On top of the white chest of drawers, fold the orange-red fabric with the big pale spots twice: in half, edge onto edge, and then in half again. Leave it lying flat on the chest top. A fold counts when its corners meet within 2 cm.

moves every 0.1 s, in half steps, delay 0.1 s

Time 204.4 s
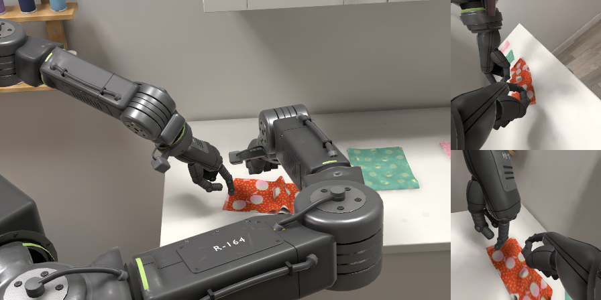C536 R511673460500600500480500598000t527566579i524593602m505534554r492532549l482532545e525616366 L483675459488599507403490476000t528434579i524408602m505466553r491468550l482469546e398615482

R597480436e521498442 L586460523511526481500
R599486436e516502446 L593472526513526480500
R597494436e513510451 L595484528513526480500
R596496437e509514451 L595488526513524480500
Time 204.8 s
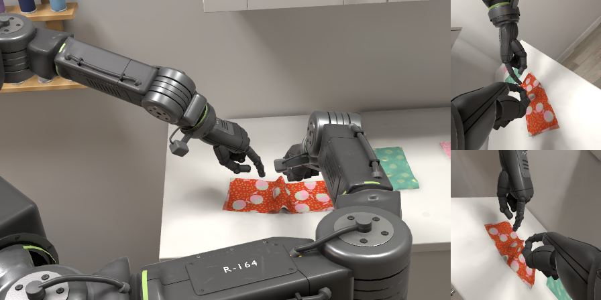C536 R530669448500600501479499598000t527566579i524593602m505534554r492532549l482532545e529616352 L500668464501599515400502492000t528434579i524407602m505466553r491468550l482469546e406613480

R595504435498498500500e508512463 L585494525511522481500
R592506439 L570498519509518483500
R579514447 L543500512506512489500
R563518459
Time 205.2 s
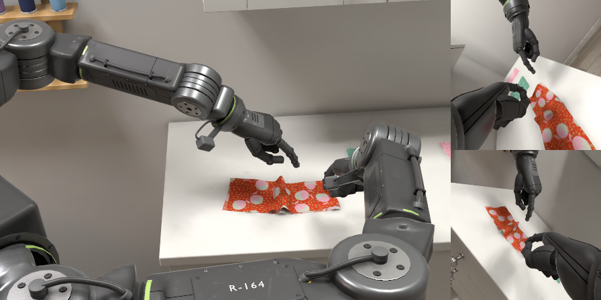C536 R544670439500600500479500598000t527566579i524593602m505534554r492532549l482532545e530617346 L513667467511598519401510503000t528434579i524407602m505466553r491468550l482469546e412614477

R536514475
R514508486
hold
hold
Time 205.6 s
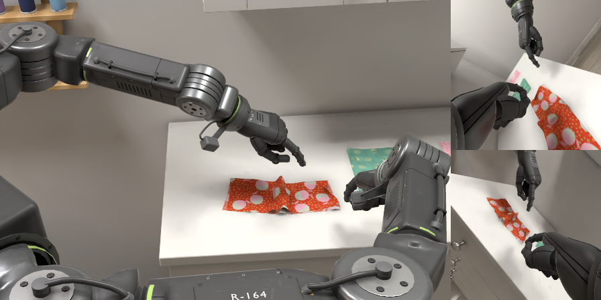C536 R551673434499600500478500598000t527566579i524593602m505534554r492532549l482532545e530620344 L514667468513597520401512504000t528434579i524407602m505466553r491468550l482469546e413615476

hold
hold
hold
R496498501 L496498499
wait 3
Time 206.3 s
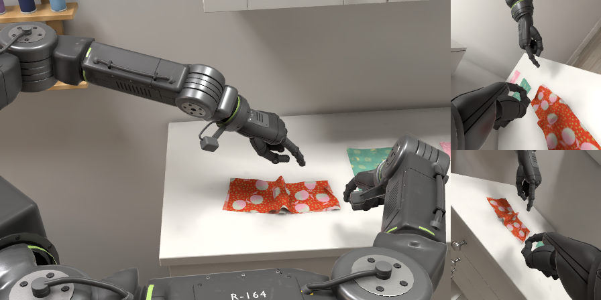C536 R550673434500600500479500598000t527566579i524593602m505534554r492532549l482532545e530620344 L514667468513597520401512504000t528434579i524407602m505466553r491468550l482469546e413615476

hold
Lt499506507i499501501m500501504
Lt497523519i497502501m500500520r500503511l500502504
Lt492552526i495503502m499478544r499493537l501502522
Lt489561518i495503501m499450545r497461551l498482542
Lt488553505i496502501m499452529r498441538l494449536
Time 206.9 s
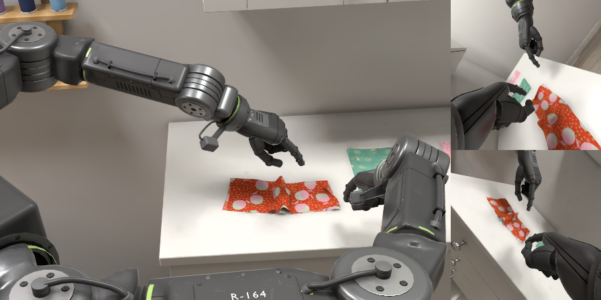C536 R550673434500600500479500598000t527566579i524593602m505534554r492532549l482532545e530620344 L514667468513597520401512504007t525457599i521409603m505465577r492472565l483472553e413615476

Lt491531497m500468507r499449514l493447518
Lm500484500r501475500l498462498
L496498499r500491498l500485494
Lt500502499l501493496
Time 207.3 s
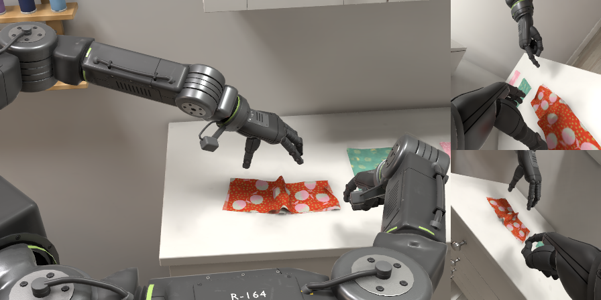C536 R550673434500600500479500598000t527566579i524593602m505534554r492532549l482532545e530620344 L514667468513597520401512504081t513509604i518411604m504413605r490412603l476417588e413615476

Ll500496498
hold
hold
hold
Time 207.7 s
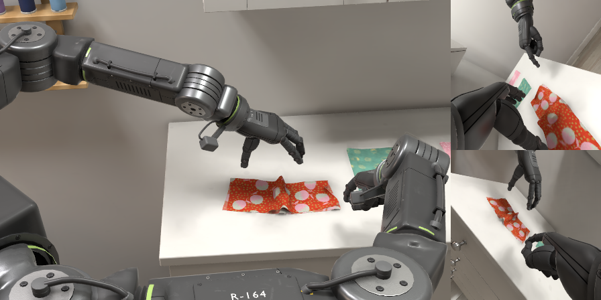C536 R550673434500600500479500598000t527566579i524593602m505534554r492532549l482532545e530620344 L514667468513597520401512504081t513510603i518411604m504410605r489410602l477413586e413615476

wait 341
L500502502t500493502i500505501m500502500r500503500l500501501
L501504504498500500500t500487502i500511501m500508500r500509500l500506503
L503508507496500501500t500484501i500515501m500512500r500513500l500509504
L505508507496498501500t500488500i500512500m500512500r500512500
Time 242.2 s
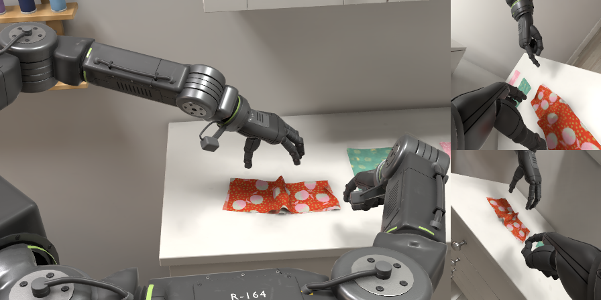C536 R550673434500600500479500598000t527566579i524593602m505534554r492532549l482532545e530620344 L514668469513597520401512504071t513501605i517420605m504416605r489416602l477416588e413615476

L505510507496498501500t500490500i500512500m500512500r500513500l500506503
L505508507496498501500t500489500i500511500m500512500r500513500l500509502
L503510507494500501500t500487500i500512500m500512500r500512500l500514502
L503510507494500501500t500490500i500505500m500512500r500512500l500513500
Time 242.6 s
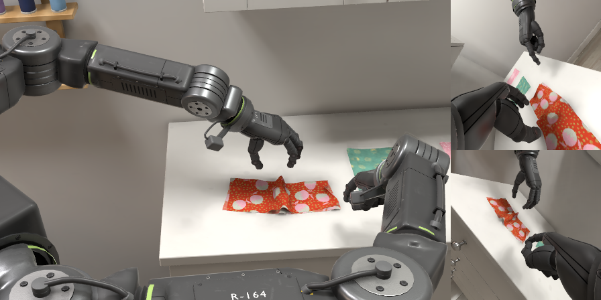C536 R550673434500600500479500598000t527566579i524593602m505534554r492532549l482532545e530620344 L516670470511598517401511503041t513487605i517435605m504431605r489433602l477427592e414617476

L503512507496500501500t500497500i500506500m500505500r500505500l500511500
L503512507496498501500t500497500m500506500r500504500l500504500
L503512507496498501500t500497499m500501499r500502500l500503500
L503512507496498501500t500491498i500505499m500503499
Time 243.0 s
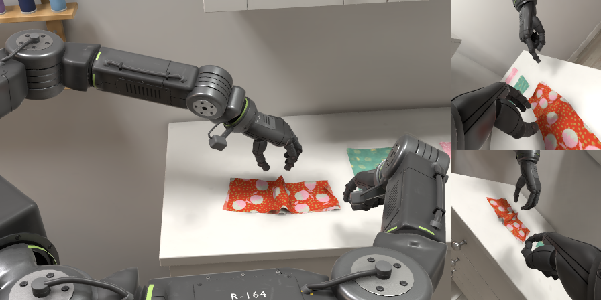C536 R550673434500600500479500598000t527566579i524593602m505534554r492532549l482532545e530620344 L517672471510599514400510502026t513480605i517442606m504441606r489441602l476439592e415618475

L503512507496500501500t500499500i500501500m500502500
L503512507496500501500i500499500
L501512504496500501500
L501512504496500501500t500502500
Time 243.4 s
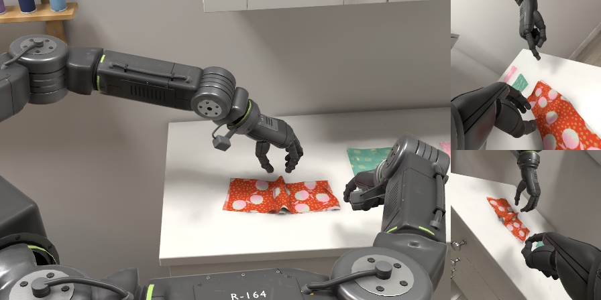C536 R550673434500600500479500598000t527566579i524593602m505534554r492532549l482532545e530620344 L518674472509599511400509502022t513477604i517444605m504443605r489442602l476441592e417620474

L501512504494498501500
L501512504494498501500
L501510504
L500508502498500502500
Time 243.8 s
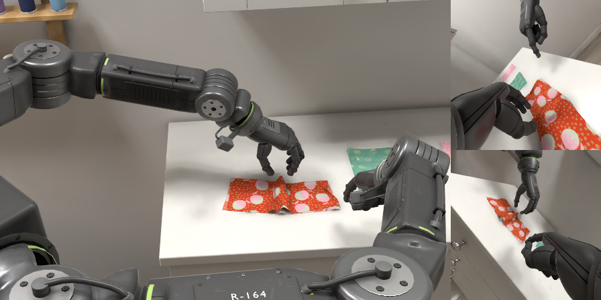C536 R550673434500600500479500598000t527566579i524593602m505534554r492532549l482532545e530620344 L519677473507599508400507501023t513479604i517443605m504443605r489442602l476441592e418622473

L498506502
L498502500
hold
hold
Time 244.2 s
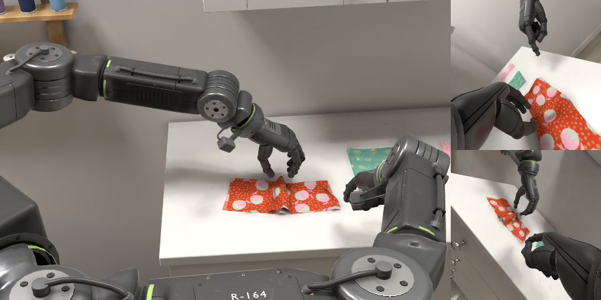C536 R550673434500600500479500598000t527566579i524593602m505534554r492532549l482532545e530620344 L519678473507600507400507501023t513479604i517443605m504443605r489442602l476441592e419623473

hold
L496508499
L496518499
L496526501
L496524501e505510493
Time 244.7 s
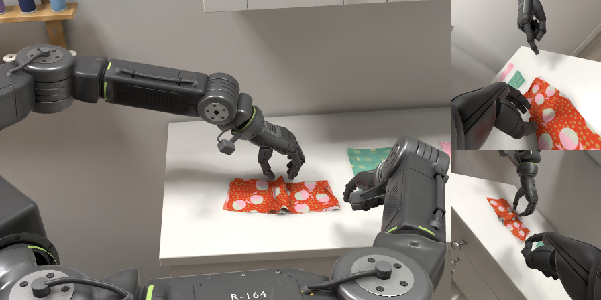C536 R550673434500600500479500598000t527566579i524593602m505534554r492532549l482532545e530620344 L519680473507600507400507501023t513479604i517443605m504443605r489442602l476441592e419623472

L496520499
L496516499
R496498499
hold
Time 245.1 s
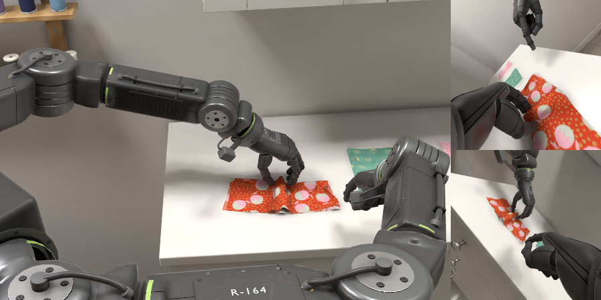C536 R550673434500600500479500598000t527566579i524593602m505534554r492532549l482532545e530619344 L519684473507600507400507501023t513479604i517443605m504443605r489442602l476441592e419625472

hold
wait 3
Lt500495500i500505500m500505500r500505500l500505500
hold
Li500505500m500505500r500505500l501505500
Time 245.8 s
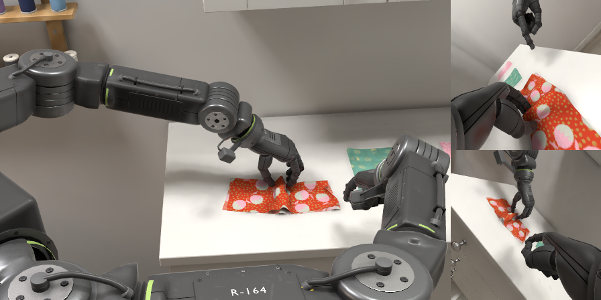C536 R550673435500600500479500598000t527566579i524593602m505534554r492532549l482532545e530619344 L519684474507599507400507501019t513476604i517445605m504446605r489445602l476443592e419625471

Lt500496500i500505500m500505500r500505500l501506500
Lt500496500i500505500m500505500r500505500
Lt500496500i500506500m500505500r500505500l500505500
Lt500496500i500506500m500505500r500505500l500505500
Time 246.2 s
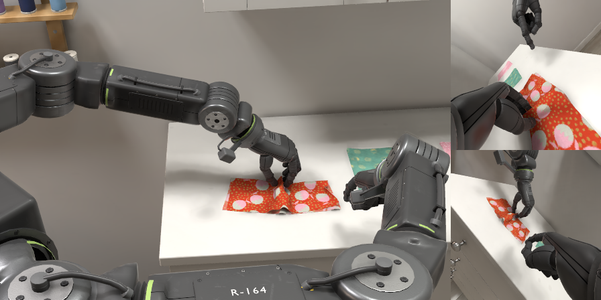C536 R550673435500600500479500598000t527566579i524593602m505534554r492532549l482532545e530619344 L519684474507599507400507501007t513471604i517451606m504452605r489451602l477450592e419625471

Lt500496500i500506500m500505500r500505500l500505500
Lt500496500i500506499m500505500r500505500l500505500
Lt500495500i500506498m500506500r500505500l500506500
Lt500494499i500506498m500505499r500505500l500505500
